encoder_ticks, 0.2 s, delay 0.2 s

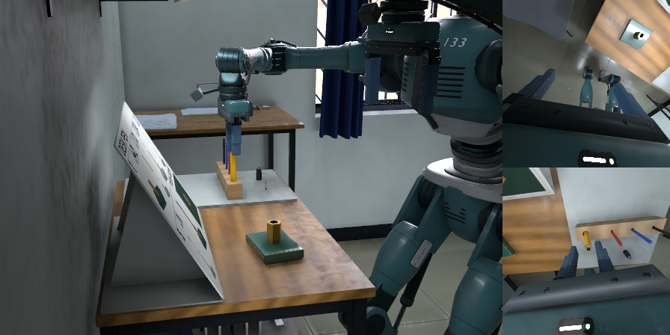R joints 85 55 -83 101 -92 93 -125, 468 -274 131, 0 0 -100, -17 -99 0, 32. L joints 102 48 -72 102 -75 114 -122, 424 227 308, 0 0 -100, 0 -100 0, 110. Torso joints 360. Base. Camera 1021 863 439, -45 -85 -27, -88 47 -1
3020,2677,1102,3193,1001,3110,623,32,3208,2597,1232,3208,1190,3350,663,110,360,0,0,2048

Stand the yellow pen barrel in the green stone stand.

2996,2677,1092,3193,982,3083,621,32,3208,2597,1232,3209,1190,3350,663,110,360,0,0,2048
